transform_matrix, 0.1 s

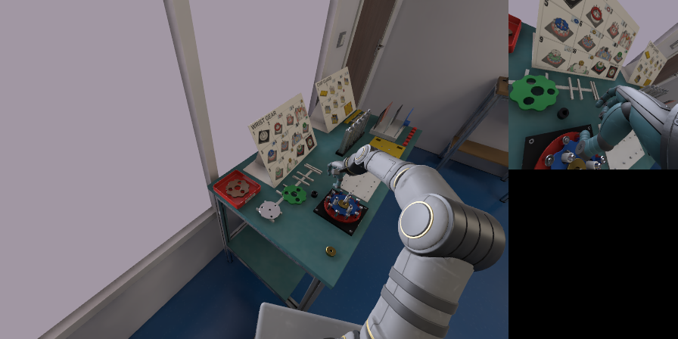R 604 -5 923, -8 8 -99, 97 25 -5, 32, tips 13 9 91, 13 70 92, 5 37 62. Base. Camera 21 175 1481, 72 15 -68, 20 -98 0
matrix: -0.239 0.968 -0.076 0.604 0.966 0.245 0.082 -0.005 0.098 -0.054 -0.994 0.923; gripper: 0.032; thumb: 0.013 0.009 0.091; index: 0.013 0.070 0.092; middle: 0.005 0.037 0.062
base: 0.000 0.000 0.000

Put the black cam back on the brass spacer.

matrix: 0.096 0.995 -0.015 0.623 0.995 -0.095 0.025 0.025 0.023 -0.018 -1.000 0.911; thumb: 0.012 0.009 0.091
